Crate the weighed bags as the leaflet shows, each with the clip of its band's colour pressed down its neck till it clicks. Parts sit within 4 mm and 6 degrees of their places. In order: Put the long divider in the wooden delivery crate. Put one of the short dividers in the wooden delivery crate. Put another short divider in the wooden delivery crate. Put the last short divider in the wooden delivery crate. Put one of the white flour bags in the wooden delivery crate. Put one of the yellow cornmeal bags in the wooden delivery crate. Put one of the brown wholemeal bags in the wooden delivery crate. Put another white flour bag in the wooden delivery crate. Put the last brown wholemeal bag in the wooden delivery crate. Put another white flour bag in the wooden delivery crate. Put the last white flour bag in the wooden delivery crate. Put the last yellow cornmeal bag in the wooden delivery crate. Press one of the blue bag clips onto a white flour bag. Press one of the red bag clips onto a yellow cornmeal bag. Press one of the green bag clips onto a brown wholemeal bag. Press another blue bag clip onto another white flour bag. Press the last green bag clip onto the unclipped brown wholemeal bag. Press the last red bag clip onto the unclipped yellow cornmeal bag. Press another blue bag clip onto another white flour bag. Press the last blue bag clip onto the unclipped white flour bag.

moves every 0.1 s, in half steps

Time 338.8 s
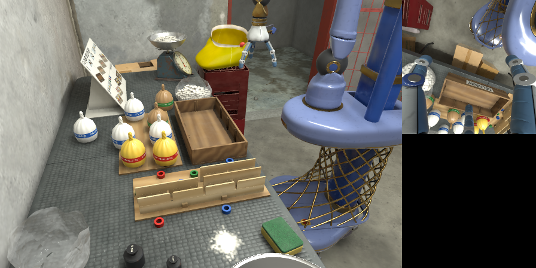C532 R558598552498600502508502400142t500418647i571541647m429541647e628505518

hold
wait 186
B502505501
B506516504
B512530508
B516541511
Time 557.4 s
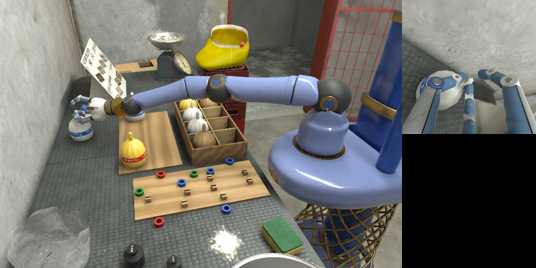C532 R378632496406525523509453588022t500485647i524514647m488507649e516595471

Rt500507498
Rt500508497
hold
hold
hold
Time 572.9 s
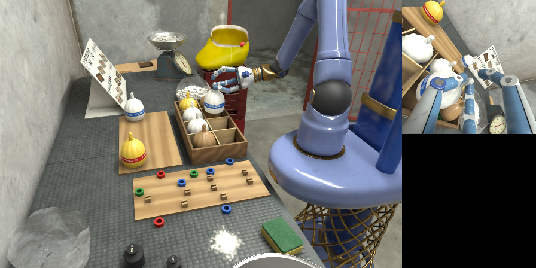C532 R516612515403526498485451586021t500488647i524514647m487509650e599522491

hold
hold
hold
hold
hold
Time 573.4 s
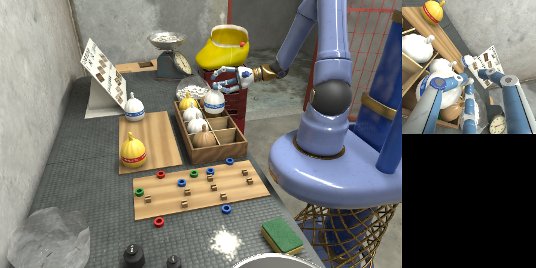C532 R516612515403526498485451586021t500488647i524514647m487509650e599522491

hold
hold
hold
hold
hold
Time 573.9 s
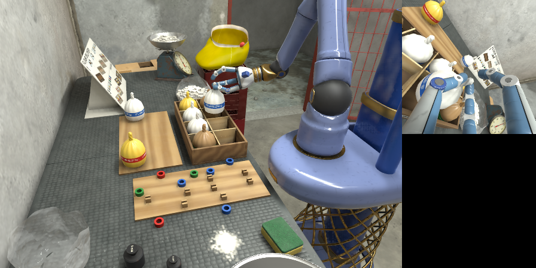C532 R516612515403526498485451586021t500488647i524514647m487509650e599522491

hold
hold
hold
hold
hold
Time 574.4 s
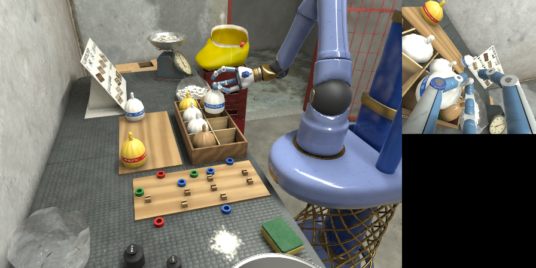C532 R516612515403526498485451586021t500488647i524514647m487509650e599522491

hold
hold
hold
R502502499e508508506
R503508500
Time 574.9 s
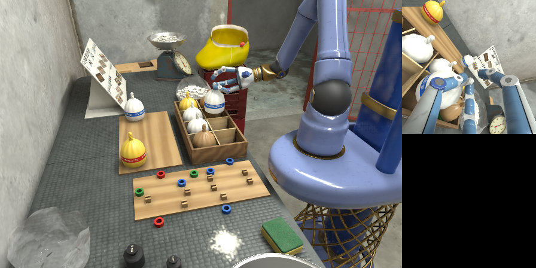C532 R516612515403526498485451586021t500488647i524514647m487509650e600522491

R503518503
R501526504
R501536504
R501542502
R500546500
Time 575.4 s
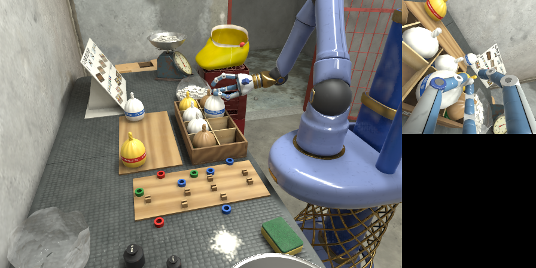C532 R516620515403525498485451586021t500488647i524514647m487509650e601529499

R499542498500500500500
R500534497
R502524499
R502514499
R500508500
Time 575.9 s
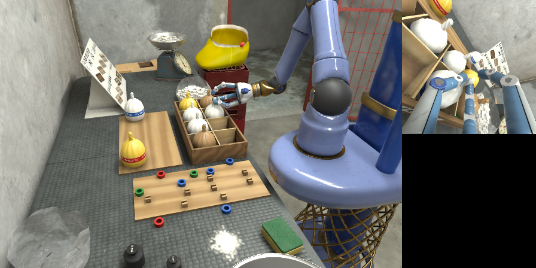C532 R516629515403525498485451586021t500488647i524514647m487509650e601536506

hold
hold
hold
hold
hold
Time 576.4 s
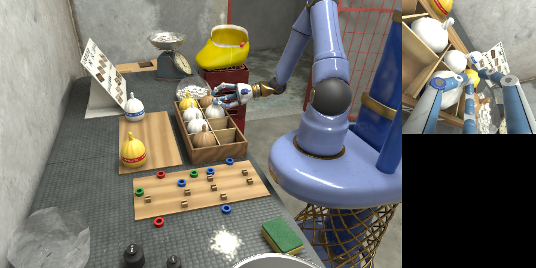C532 R516629515403525498485451586021t500488647i524514647m487509650e601536506

R500500500
R500502500
hold
R500500500
hold
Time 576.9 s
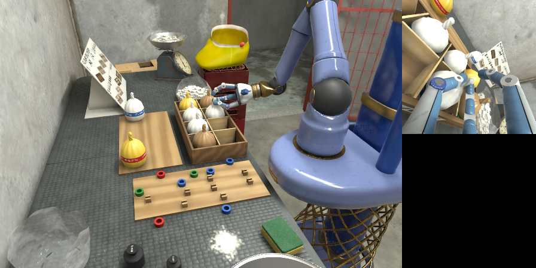C532 R516629515403525498485451586021t500489647i524514647m487510650e601536506

hold
hold
hold
hold
hold
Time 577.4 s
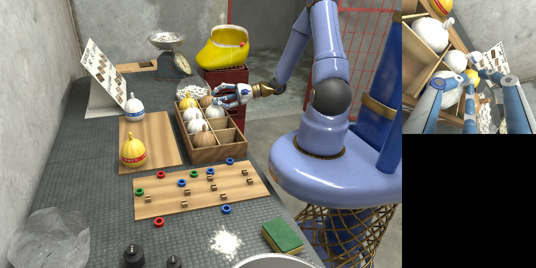C532 R516629515403525498485451586021t500489647i524514647m487510650e601536506

hold
hold
hold
hold
hold
